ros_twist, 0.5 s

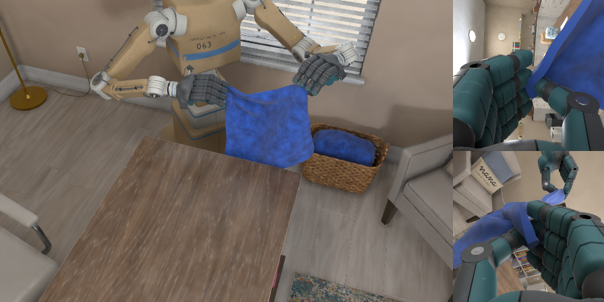R 535 -165 1038, 59 81 -2, 33 -22 92, 0, tips 0 -14 180, 43 8 183, 14 8 183, -14 8 183, -43 8 183. L 760 69 1161, 36 -93 -2, -9 -2 -100, 0, tips 0 17 180, 43 -4 183, 14 -4 183, -14 -4 183, -43 -4 183. Camera 1728 -751 2145, -61 31 -73, 45 89 0

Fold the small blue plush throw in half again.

right_twist: {linear: {x: -0.024, y: -0.042, z: 0.019}, angular: {x: -0.59, y: -0.38, z: -0.20}}
right_gripper: {position: 0.000}
right_thumb: {thumb_x: 0.000, thumb_y: 0.000, thumb_z: 0.000}
right_index: {index_x: 0.000, index_y: 0.000, index_z: 0.000}
right_middle: {middle_x: 0.000, middle_y: 0.000, middle_z: 0.000}
right_ring: {ring_x: 0.000, ring_y: 0.000, ring_z: 0.000}
right_little: {little_x: 0.000, little_y: 0.000, little_z: 0.000}
left_twist: {linear: {x: 0.027, y: 0.030, z: -0.150}, angular: {x: 0.11, y: -0.11, z: 0.15}}
left_gripper: {position: 0.000}
left_thumb: {thumb_x: 0.000, thumb_y: 0.000, thumb_z: 0.000}
left_index: {index_x: 0.000, index_y: 0.000, index_z: 0.000}
left_middle: {middle_x: 0.000, middle_y: 0.000, middle_z: 0.000}
left_ring: {ring_x: 0.000, ring_y: 0.000, ring_z: 0.000}
left_little: {little_x: 0.000, little_y: 0.000, little_z: 0.000}
